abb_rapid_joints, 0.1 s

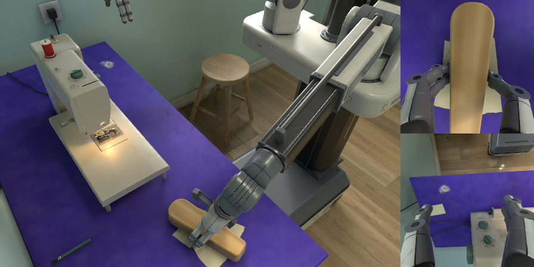R joints 38 105 191 0 -106 -128, 518 -529 293, 0 0 -100, 0 100 0, 126, tips 0 -75 146, 12 74 147, -12 74 147. L joints 11 79 209 20 -74 2, 696 216 28, 16 -31 -94, -95 -31 -6, 54, tips 0 39 145, 12 -33 146, -12 -32 146. Torso joints 605. Camera 963 535 826, -43 -55 -72, -80 61 1
T_ROB_R: MoveAbsJ [37.6,105.5,191.1,0.0,-105.5,-127.6], vmax, fine, tool0;
T_ROB_R: g_MoveTo 126.1;
T_ROB_R: Set_thumb [0.0,-74.9,145.6];
T_ROB_R: Set_index [11.5,73.6,146.7];
T_ROB_R: Set_middle [-11.5,73.6,146.7];
T_ROB_L: MoveAbsJ [11.3,79.3,209.3,20.1,-74.4,1.6], vmax, fine, tool0;
T_ROB_L: g_MoveTo 54.4;
T_ROB_L: Set_thumb [0.0,38.8,145.3];
T_ROB_L: Set_index [11.5,-33.3,146.4];
T_ROB_L: Set_middle [-11.5,-32.1,146.3];
Set_torso [605.0];

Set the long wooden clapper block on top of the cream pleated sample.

T_ROB_L: MoveAbsJ [11.3,79.3,209.5,20.2,-74.4,1.5], vmax, fine, tool0;
T_ROB_L: g_MoveTo 40.1;
T_ROB_L: Set_thumb [0.0,31.3,144.3];
T_ROB_L: Set_index [11.5,-27.3,145.4];
T_ROB_L: Set_middle [-11.5,-26.1,145.3];
